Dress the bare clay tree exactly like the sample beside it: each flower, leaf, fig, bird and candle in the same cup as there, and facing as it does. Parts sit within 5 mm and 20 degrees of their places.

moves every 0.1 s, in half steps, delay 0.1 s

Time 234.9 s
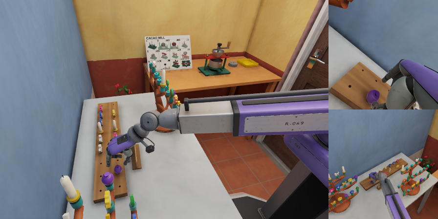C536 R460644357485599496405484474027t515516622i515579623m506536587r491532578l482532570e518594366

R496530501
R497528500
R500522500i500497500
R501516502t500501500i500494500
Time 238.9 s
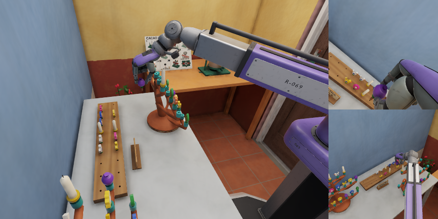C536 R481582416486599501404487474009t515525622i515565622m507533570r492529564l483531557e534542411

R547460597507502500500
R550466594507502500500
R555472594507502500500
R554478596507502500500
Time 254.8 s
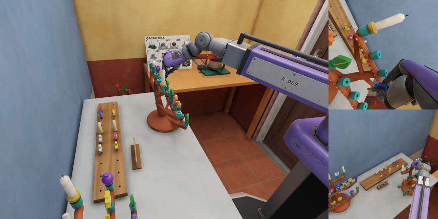C536 R508592451481584551403493475000t515541622i516561622m507532571r492529564l483531556e563553419

R502536523
R503524510
R502510503
hold
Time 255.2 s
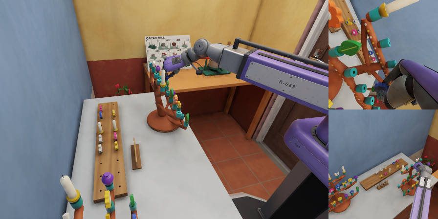C536 R509598455481584551403493475000t515541622i516561622m507532571r492529564l483531556e563557422

hold
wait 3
R499500498
hold
hold
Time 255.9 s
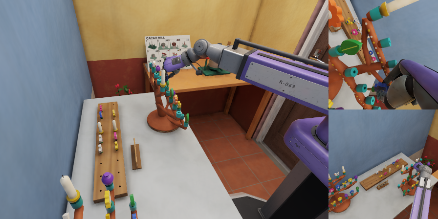C536 R508598455481584551403493475000t515541622i516561622m507532571r492529564l483531556e563557422

Rt502515494
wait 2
R502502499
R500506497
R499510496
R500510497
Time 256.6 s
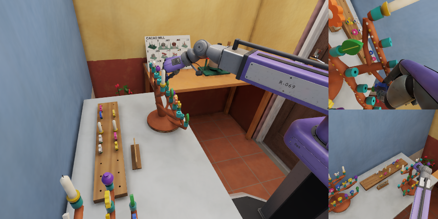C536 R508599455481584551403493475000t515541622i516561622m507533571r492529564l483531556e563558422

R502510499
R501512502
R500512500
R500512500
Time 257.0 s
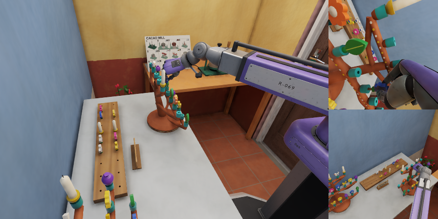C536 R508601454481584551403493475000t515541622i516561622m507533571r492529564l483531556e563560422

R502510499
R503510500
R503506500
hold
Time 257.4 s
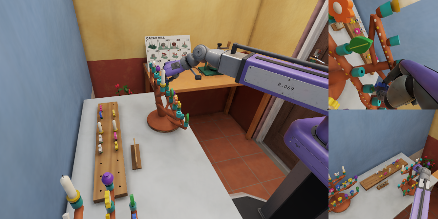C536 R508604454481584551403493475000t515541622i516561622m507533571r492529564l483531556e563562422

R500500500
hold
hold
R502500499t501509497i501491498
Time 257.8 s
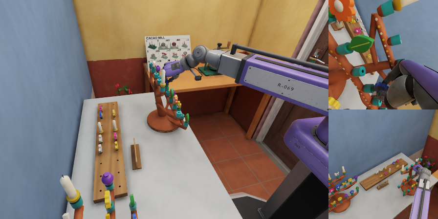C536 R508605455481584551403493475000t515541622i516561622m507533571r492529564l483531556e562562422

R502502499t500502500i500499500
Rt500499500i500501500r500500501
Rr500501500
Rt500500499i500501500r500500499
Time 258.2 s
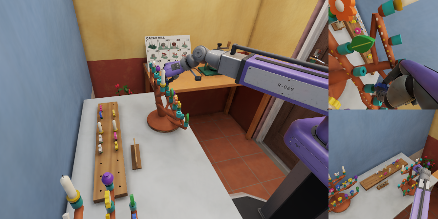C536 R508605455481584551403493475000t515540623i516563622m507533571r492529564l483531556e563563422

R500498497t500499499i500501500r500500499
R499490498t500496499i499504500
R496480498t500489500i499509500m500500503r500500503l500500502
R496472498t500487500i499509500m500502511r500499506l500499506
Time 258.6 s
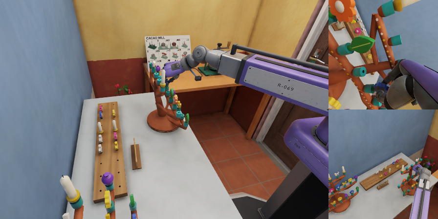C536 R508604454481584551403493475000t515538621i516564623m507532571r492529564l483531556e562562422

R499464498i500506500m500501508r499501509l500500507
R502452499t500495500i500501500l500501510
R505444497500504500500i500499500m500501505r499501505
R500444490496520498500i500498500m500501505r500501503l500501506
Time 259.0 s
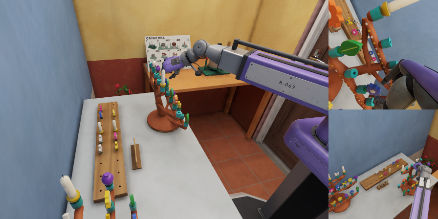C536 R508597454481584551403493475012t515526622i515572623m507534579r492530573l482531564e562556422

R491448484492538496500m500501505r500501503l500501502
R478454479491550494500m499501503l500501502
R471458477491552494500m499501502l500501502
R466466473491554494500m500501502
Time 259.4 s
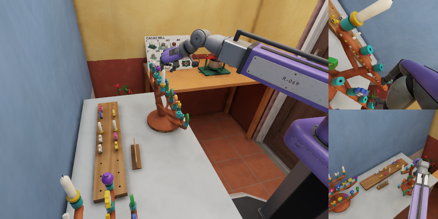C536 R507587452495586550400495498012t515525622i515570623m507535585r491531578l482532569e557546415

R465472471491554494500m500501501
R463478470489556495500m500501501
R462486468489556495500
R461494466488558497500
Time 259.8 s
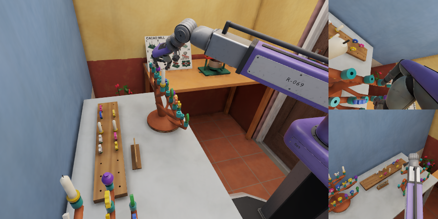C536 R500581446516590541407500536013t515525622i515570623m506536587r491531578l482532570e541539406

R461500466485558496500
R464506467483558497500
R467512467484556499500
R471518469484556499500
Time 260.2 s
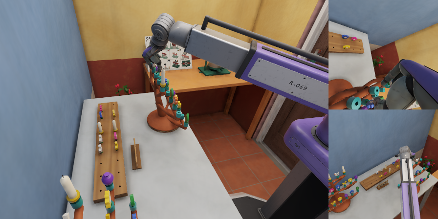C536 R492581437532593518433509574013t515525622i515570623m506536587r491531578l482532570e518536400

R473522470483558500500
R477526467482558503500
R480530465484558504500
R484534464485558506500
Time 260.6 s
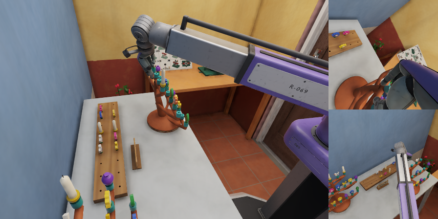C536 R487586431534594496463517592013t515525622i515570623m506536587r491531578l482532570e507537400

R486538461486558508500
R487540458487558509500
R487540458490558510500
R485542459491560511500
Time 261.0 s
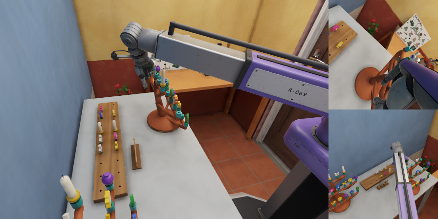C536 R483594422523594475502525597013t515525622i515570623m506536587r491531578l482532570e499542399

R488546459494560512500
R491548457498560511500
R495550452504562509500
R494552447507562507500
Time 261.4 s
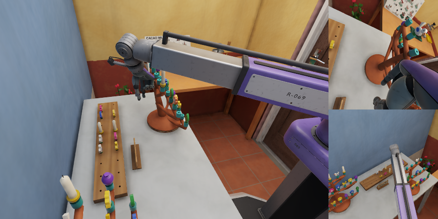C536 R479604413502594466540531586013t515525622i515570623m506536587r491531578l482532570e495549397

R493554446511560505500
R493554449513558501500
R493552449515558497500
R496554446517558493500
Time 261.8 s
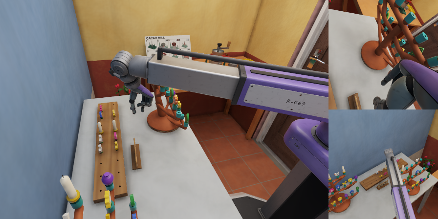C536 R477615402486596476572527564013t515525622i515570623m506536587r491531578l482532570e491560387

R499556444517556490500
R498562442513546488500
R498564445510534490500
R498556452505518494500
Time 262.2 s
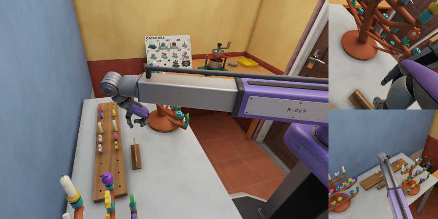C536 R476628392486599494593515534013t515525622i515570623m506536587r491531578l482532570e483572377

R500548463
R501536477
R501524487498500501500
R501510494
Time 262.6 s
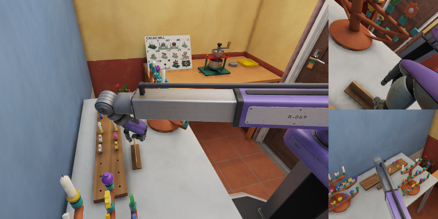C536 R476639384489599498596512527013t515525622i515570623m506536587r491531578l482532570e481582370

hold
hold
R501498502
hold
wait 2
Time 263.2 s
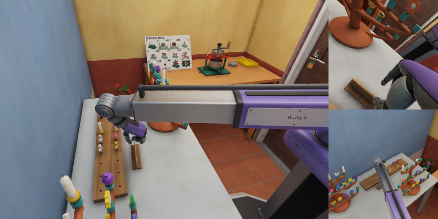C536 R475640383488599497596512527013t515525622i515570623m506536587r491531578l482532570e481584370

R504498502
hold
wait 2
B504499500
B515495500
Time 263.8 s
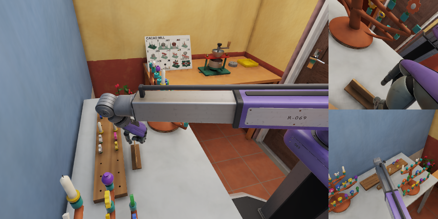C536 R476640383488599497596512527013t515525622i515570623m506536587r491531578l482532570e481584370

R498500501 B529489501
B539485501
B542484501
B538486500
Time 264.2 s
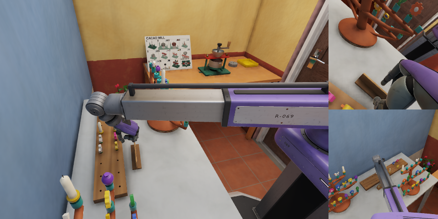C536 R465640385488599497595512527013t515525622i515570623m506536587r491531578l482532570e470584372

B528489500
B513495500
hold
hold
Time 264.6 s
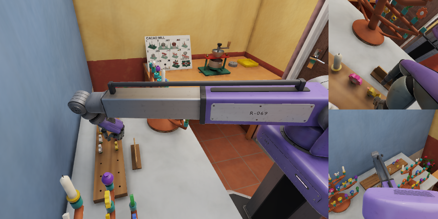C536 R451641387488599497596512527013t515525622i515570623m506536587r491531578l482532570e457583374

hold
hold
hold
hold
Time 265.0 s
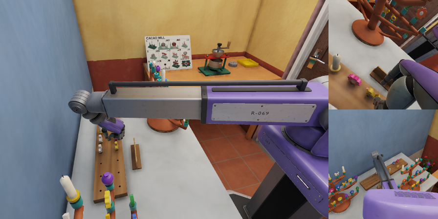C536 R452640387488599497596512527013t515525622i515570623m506536587r491531578l482532570e457584374

hold
R500520500t500503500i500495499
R499544498t500504500i500494499
R500554497t500504500
